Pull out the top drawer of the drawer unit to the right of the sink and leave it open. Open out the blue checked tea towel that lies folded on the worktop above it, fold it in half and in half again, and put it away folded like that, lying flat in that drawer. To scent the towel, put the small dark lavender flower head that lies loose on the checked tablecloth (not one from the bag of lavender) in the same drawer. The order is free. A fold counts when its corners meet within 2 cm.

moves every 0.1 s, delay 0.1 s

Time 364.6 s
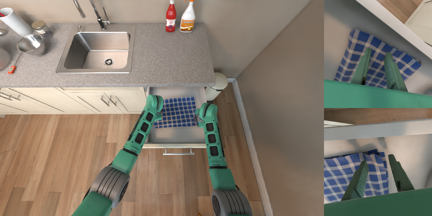C569 R561710301505600502519502402046e557630207 L488706310499600500466499594030e455622224 E500569

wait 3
R501503506501501500510
R501505511
R501506512
R500504509
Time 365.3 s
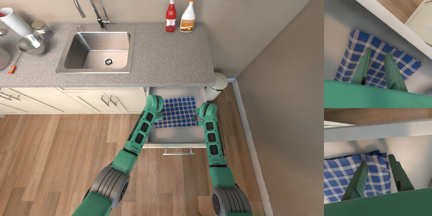C569 R561711304505600503518502402048e557629210 L488706310499600500466499594030e455622224 E500569

R500503505
R500501505
R500498505
R500496505
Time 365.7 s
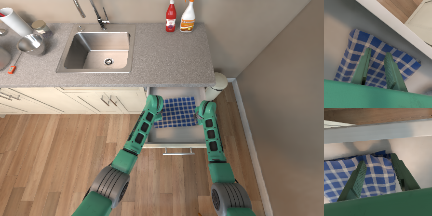C569 R561712307505600503518502402056e558629213 L488706310499600500466499594030e455622224 E500569

R500495503
R500495502
R500496500
R500498498
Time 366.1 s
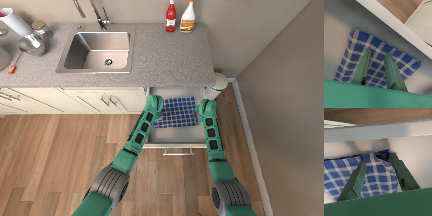C569 R561710308505600503518502402056e558628213 L488706310499600500466499594030e455622224 E500569

R500500496
R500501494
R500502493
R500504492
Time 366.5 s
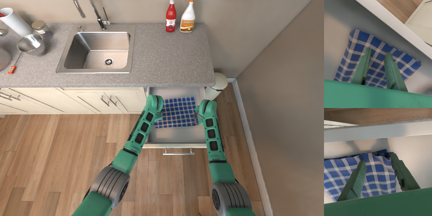C569 R561710306505600503518502402056e557629211 L488706310499600500466499594030e455622224 E500569

R500503493
R500500494
hold
hold
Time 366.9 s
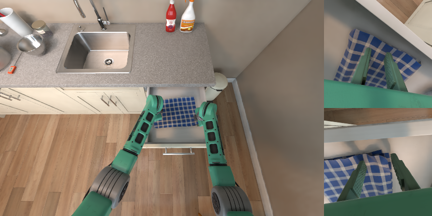C569 R561711303505600503518502402056e557630208 L488706310499600500466499594030e455622224 E500569

hold
hold
hold
R504495496494502500528
R507490492487505500500
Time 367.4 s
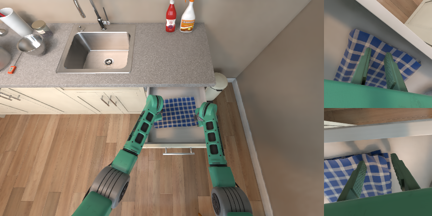C569 R561711303505600503518502402056e558629210 L488706310499600500466499594030e455622224 E500569

R509485491482507500500
R510486490480507500500
R510487489479507500500
R510489488478507500500
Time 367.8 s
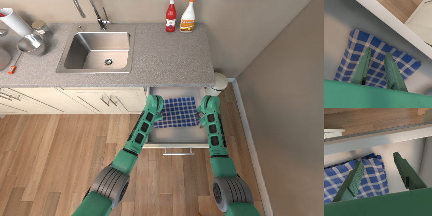C569 R565706299504597478509478403076e559623223 L488706310499600500466499594030e455622224 E500569

R510490489478507500500
R509493490481506500500
R505501492488504500500
R501509494495502500500
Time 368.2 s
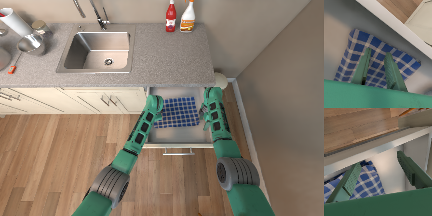C569 R569702295501588452501452412084e561614237 L488705310499600501466499594030e455622224 E500569

R499512494
R498510496
R496506498
R494503498
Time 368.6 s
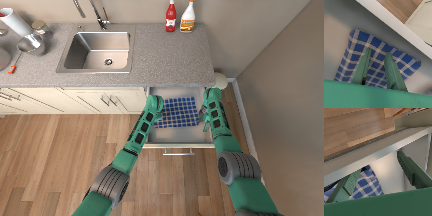C569 R568706293500586450500450414084e561615238 L488706310499600500466499594030e455622224 E500569

R493501498
R494500498
R496499500
hold
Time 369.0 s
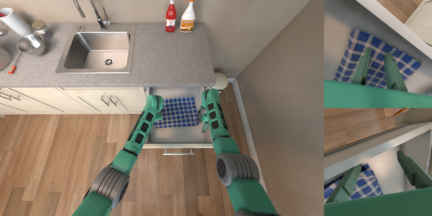C569 R566707292500587450500450413084e560616237 L488706310499600500466499594030e455622224 E500569

hold
hold
R500504499504500501500
R500507497508500501500
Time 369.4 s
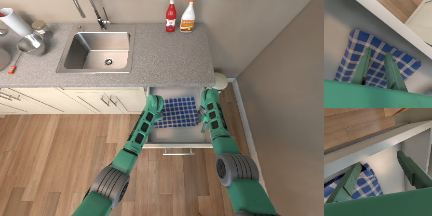C569 R566707293500588452500452412084e560617235 L488706310499600500466499594030e455622224 E500569

R500507494508500500500
R501504495505499500500
R500502495
R500501494500500500500
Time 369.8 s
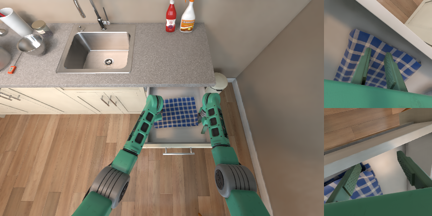C569 R566708291500591459501459409084e560622227 L488706310499600500466500594030e455622224 E500569

R499501493
R499501494
hold
hold
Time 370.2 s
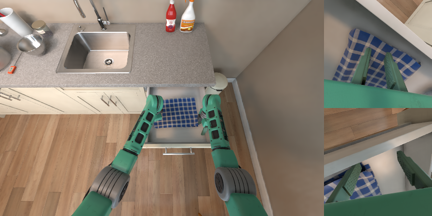C569 R566708289500591459501459409083e560623225 L488706310499600500466499594030e455622224 E500569

R500501499
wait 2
R500504500505500500494
R500506501511500500486
R499509500515500500500
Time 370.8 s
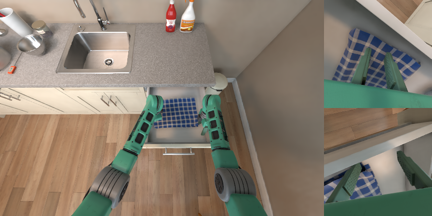C569 R566709290500593464501464407083e560625220 L488705310499600500466499594030e455622224 E500569

R499510501516500500481
R498510501514500500500
R498507500511500500500
R499503498507500500500
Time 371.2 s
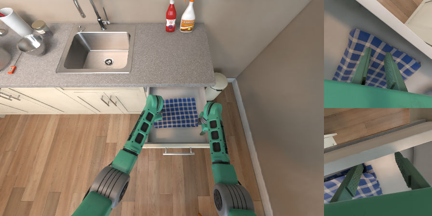C569 R565713290500599483501483401065e559630207 L488706310499600500466500594030e455622224 E500569

R500501496
R500500496
R499500496
R499500496
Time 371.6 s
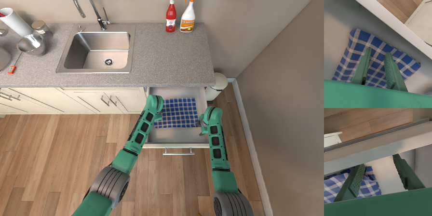C569 R565713288500599488501488401064e559631204 L488706310499600500466500594030e455622224 E500569

R499500496
hold
R500500499
hold
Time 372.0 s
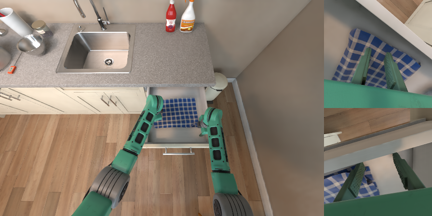C569 R565713287500599487501487401064e559631203 L488706310499600500466499594030e455622224 E500569

hold
R502500500
R505500500
R508500501501500500500
R508499501502500500497
R507496502503500500500
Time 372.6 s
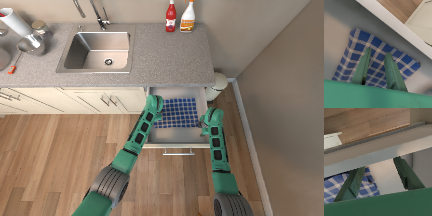C569 R567713287500599488501488401064e559631202 L488706310499600500466499594030e455622224 E500569

R505493505504500500491
R501488511505500500500
R495485516505500500485
R484488521505500500500
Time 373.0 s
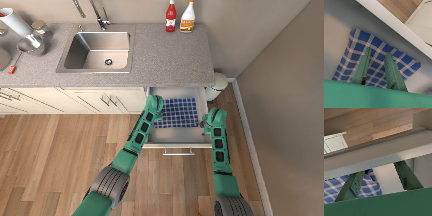C569 R568709290500600494501494400054e559631201 L488706310499600500466500594030e455622224 E500569

R477494524505500500500
R482498516
hold
hold
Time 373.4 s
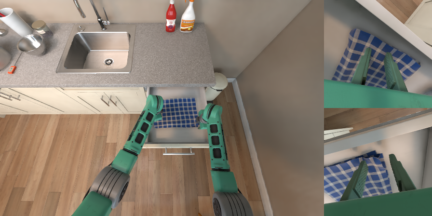C569 R561707298500600499501499400049e558630205 L488706310499600500466499594030e455622224 E500569

hold
R500500501
R500500501501506500500
R500500502501516501500
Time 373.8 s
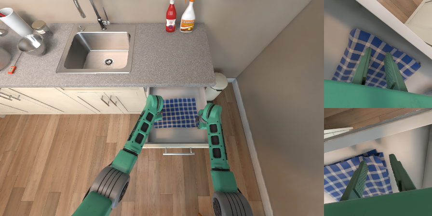C569 R561707298500600499500499400049e558630204 L488706310499600500466499594030e455622224 E500569

R499500502502529502500
R498499504502541503500
R498498504502548503500
R499498504503550503500
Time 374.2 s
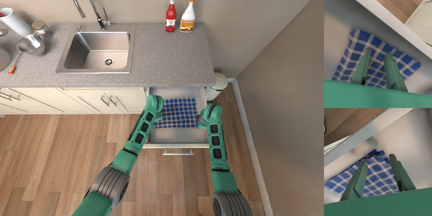C569 R561707299497600502456501410049e558631204 L488706310499600500466499594030e455622224 E500569

R499499504503549503500
R499499503502546503500
R499499504502537503500
R500499503502526502500
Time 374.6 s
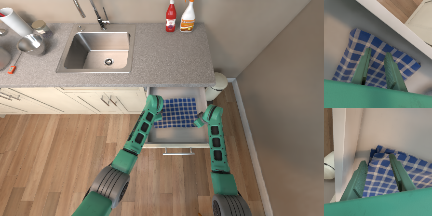C569 R560706300497600508410501456049e558632201 L488706310499600500466499594030e455622224 E500569

R500500501501515501500
hold
hold
hold
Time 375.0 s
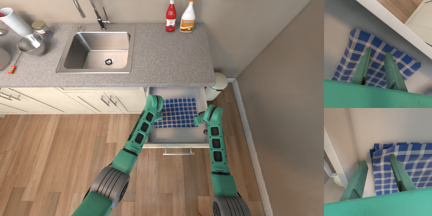C569 R560706301497599510403500474049e558632201 L488706310499600500466499594030e455622224 E500569

hold
R499501503498506501500
R498503506496513501500
R497505508495517501500
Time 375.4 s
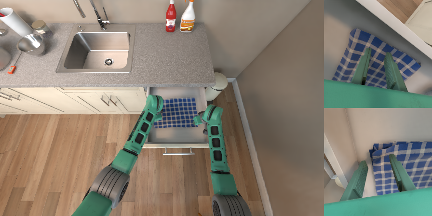C569 R560707302497600507402498482049e558632204 L488706310499600500466499594030e455622224 E500569

R497507507495518501500
R497510507495517501500
R497511507495515501500
R498512504497510502500
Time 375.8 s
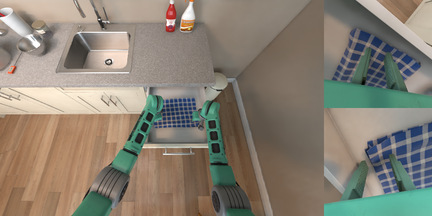C569 R559710305497600501400497506049e558630211 L488706310499600500466499594030e455622224 E500569

R499511502
R500510499500501502500
R498506501
R498505500
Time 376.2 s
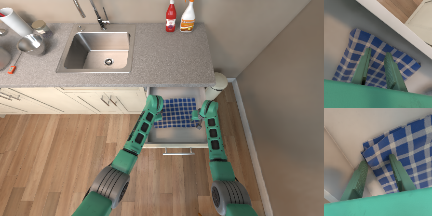C569 R558714305494600500401494510049e558630213 L488706310499600500466499594030e455622224 E500569

R497503499
hold
hold
hold
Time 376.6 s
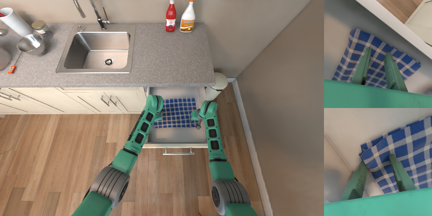C569 R558715305494600500401494510049e558630213 L488706310499600500466499594030e455622224 E500569

R500502500
R500503500
R500503500
R500503500500500500496
R500503499
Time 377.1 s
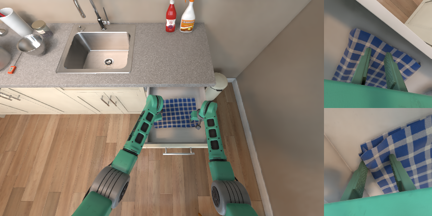C569 R558715306494600500401494510049e558630214 L488706310499600500466499594030e455622224 E500569

R501503499500500500490
R502504499500500501500
R502503499
R502503499500500501497
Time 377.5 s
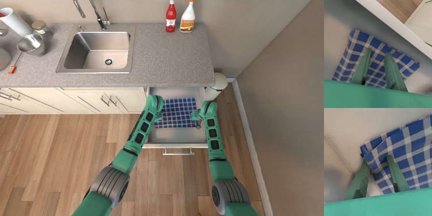C569 R558716306494600500401494510038e558630214 L488706310499600500466499594030e455622224 E500569

R502503498500500501490
R501502498500500500504
R501502499500500500507
hold
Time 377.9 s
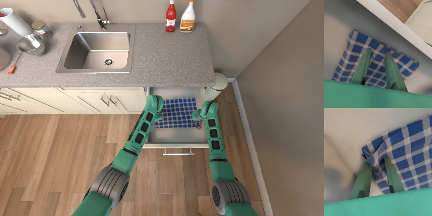C569 R559716305493600500401493510028e559630213 L488706310499600500466499594030e455622224 E500569

hold
hold
hold
hold
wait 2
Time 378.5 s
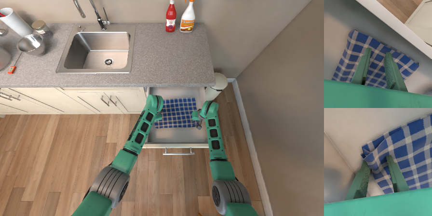C569 R559716306493600501401493510037e559630214 L488706310499600500466499594030e455622224 E500569

R500502499499500496500
R501500499499500492504
R501499499499500490500
R502498499499499489510
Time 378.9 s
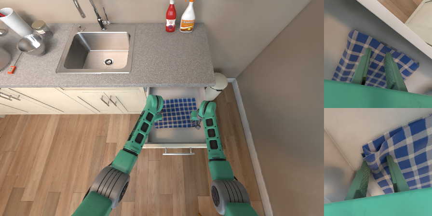C569 R559715306502600500401502510038e557630214 L488706310499600500466499594030e455622224 E500569

R503497499499499489500
R505496499499500489516
R505496499499500489500
R504497499498500489500
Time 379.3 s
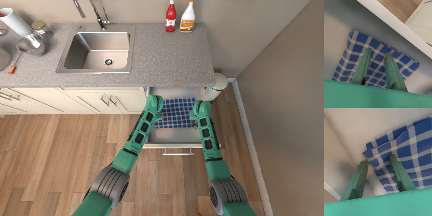C569 R561713305517599498402517509054e556630214 L488706310499600500466499594030e455622224 E500569

R502499499499500491500
R502500499499500493500
hold
hold
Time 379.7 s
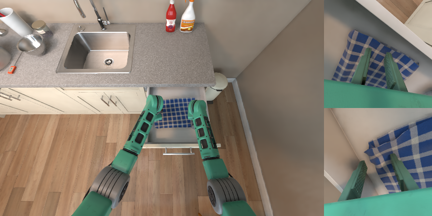C569 R562713306526597497404526509054e554629216 L488706310499600500466499594030e455622224 E500569

hold
R501500499500500502500
R500497499500500504500
R500494499501500508500
R498490500501499511496
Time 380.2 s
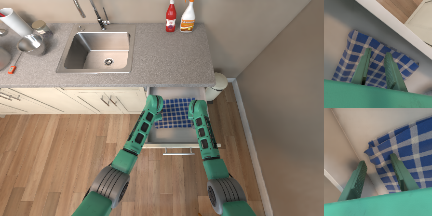C569 R562712305522597497403522509054e555629214 L488706310499600500466500594030e455622224 E500569

R498488500501498514500
R497489500501496515500
R498493500501496511500
hold
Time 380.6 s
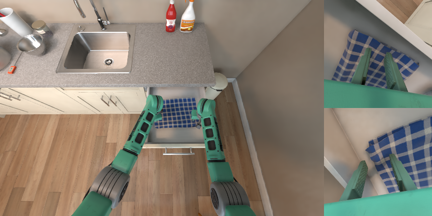C569 R561708305503600499400503505050e558630212 L488706310499600500466500594030e455622224 E500569

hold
hold
hold
hold
hold
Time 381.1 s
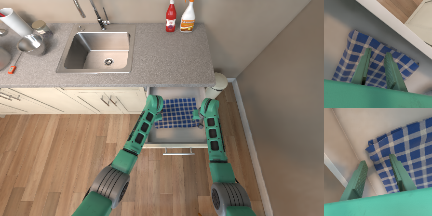C569 R560707305501600500400501504050e558630212 L488706310499600500466499594030e455622224 E500569

R501500499500490500497
R501499497500478501500
R501499495501465501500
R501500493501456502500
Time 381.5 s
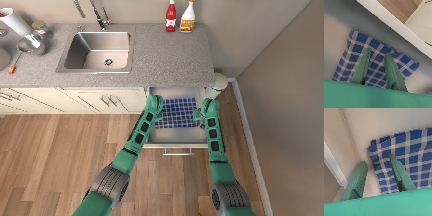C569 R561707304500600501403500477047e558630210 L488706310499600500466499594030e455622224 E500569

R501500492501451502500
R501499493502451502500
R501499493502454502500
R501500493501459501500
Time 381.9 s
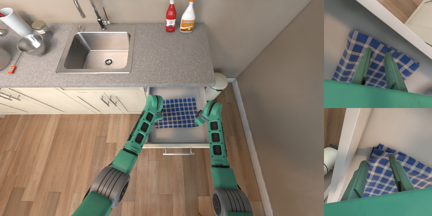C569 R561707301496600502438499421047e558631206 L488706310499600500466500594030e455622224 E500569

R501500496501470501500
R500500497500481501500e500496499 Le500501500
R500499499500490500500
hold
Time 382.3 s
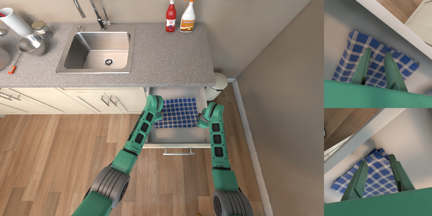C569 R561707300495600501466499406047e559630206 L488706310499600500466499594030e455622224 E500569

hold
hold
hold
R501501500501493499497
R501502500502485497500
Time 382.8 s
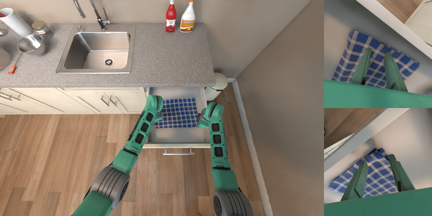C569 R561707300495600501467500406047e559630205 L488706310499600500466499594030e455622224 E500569

R501504500503481496500
R501505501503480495500
R502506502503481495500
R501508502503482496500
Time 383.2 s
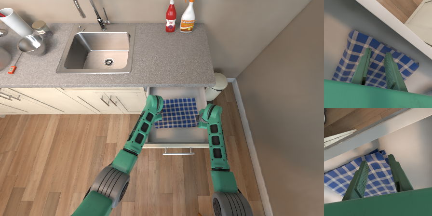C569 R562709300500600505493505400044e558631204 L488706310499600500466499594030e455622224 E500569

R501511501504489498500
R500513500504496499500
R500512500
R500510500499500500496
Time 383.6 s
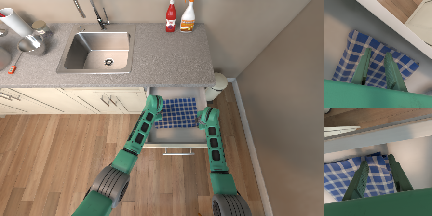C569 R562713300502600510507509401044e558632202 L488706310499600500466499594030e455622224 E500569

R500506500496500500500
R500504499495500499492
R500502498497501499500
R500502497498501500489
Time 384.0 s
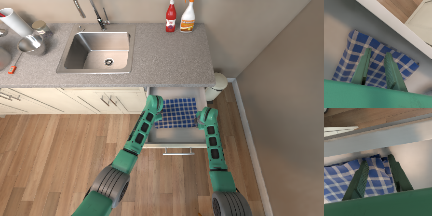C569 R562716300503600505507505400044e558631205 L488706310499600500466499594030e455622224 E500569

R501502497
R501501498501500500500
hold
hold
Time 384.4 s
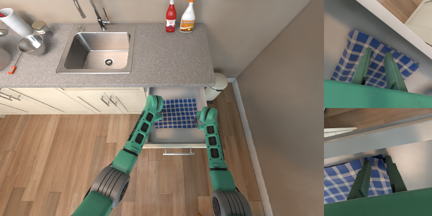C569 R562716299503600505506505400033e558631204 L488706310499600500466499594030e455622224 E500569

hold
hold
hold
hold
R500499500505500501500
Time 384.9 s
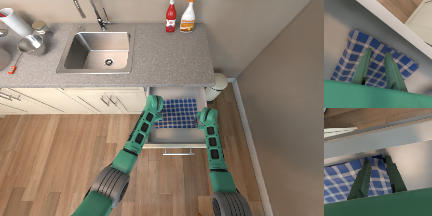C569 R562716299503600505506505400033e558631204 L488706310499600500466499594030e455622224 E500569

R500497500510500501500
R500495498512500501500
R499493499511500500500
R500490499505501500500
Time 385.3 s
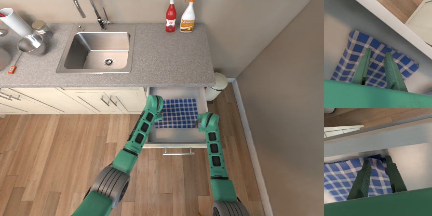C569 R562714299502598519506519402033e558633194 L488706310499600500466500594030e455622224 E500569

R500488498498501500500
R500487499490500500500
R498488498485500499500
R498490500486500499500
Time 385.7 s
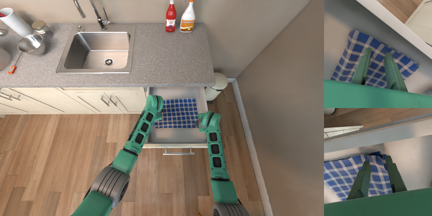C569 R562709298503600509505509401033e558632199 L488706310499600500466499594030e455622224 E500569

R499493499490500499500
R500498498494500500500
R500499499
hold
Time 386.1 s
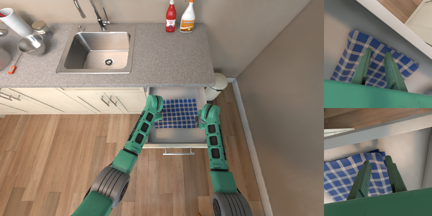C569 R562708298503600500505499400033e558630204 L488706310499600500466499594030e455622224 E500569

hold
hold
R499500502501517500500
R499500504501534501500
R499499506501543502500
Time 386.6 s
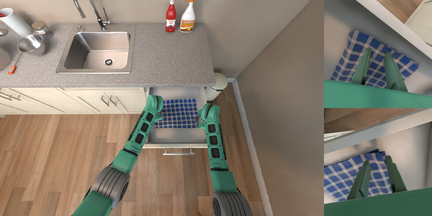C569 R561708298503600500483500402033e558630205 L488706310499600500466499594030e455622224 E500569

R499499506502543502500
R499499506502543501500
R498500505501543501500
R498499506501543502500
